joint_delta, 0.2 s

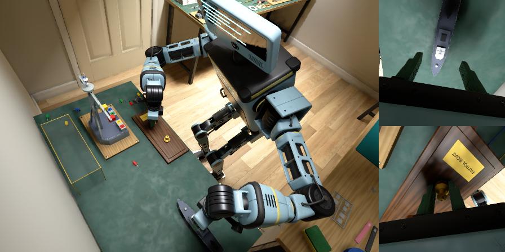R joints 102 21 -74 100 70 -100 97, 490 -57 35, 0 0 -100, -38 -93 0, 27. L joints 114 75 -72 101 -91 99 -47, 482 462 141, 0 0 -100, 96 29 0, 74. Torso joints 298. Base. Camera 710 538 889, -36 -48 -80, -90 40 17

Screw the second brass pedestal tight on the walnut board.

R494498507500495494551474 B500500500
